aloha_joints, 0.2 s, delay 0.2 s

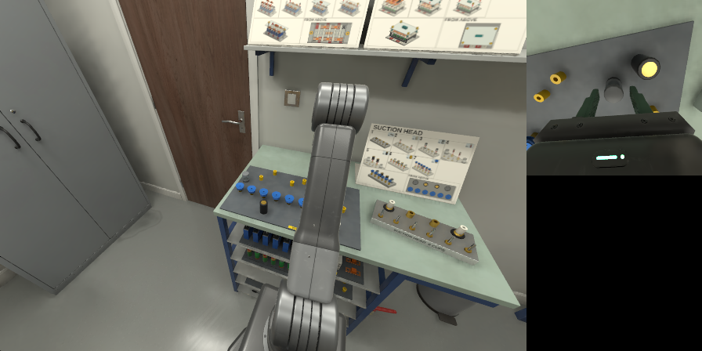R joints -6 48 72 0 60 11, 636 -5 937, -1 0 -100, -8 -100 0, 56. Torso joints 480. Base. Camera -88 31 1533, 73 28 -63, 36 -93 0
[-0.105, 0.836, 1.261, -0.001, 1.048, 0.187, 0.51, 0.480, 0.000, 0.000, 0.000]

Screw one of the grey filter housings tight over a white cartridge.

[-0.105, 0.862, 1.273, -0.001, 1.009, 0.187, 0.51, 0.480, 0.000, 0.000, 0.000]
